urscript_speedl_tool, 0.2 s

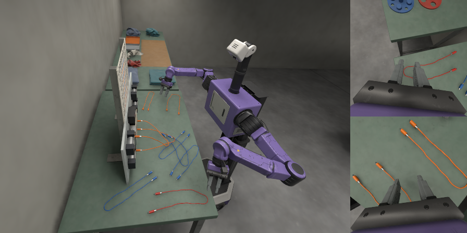R -33 873 1356, -25 91 -33, -79 1 61, 46. L 243 790 439, -14 85 -51, -97 0 26, 28. Base. Camera 954, 5 64 77, 100 -8 0

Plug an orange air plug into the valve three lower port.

speedl(in_tool([0.178, 0.048, 0.091, 0.45, 0.59, -0.78]), a=5) # right
rq_move(131) # right
speedl(in_tool([0.000, 0.000, 0.000, 0.00, 0.00, 0.00]), a=5) # left
rq_move(179) # left
set_base([0.000, 0.000, 0.00])
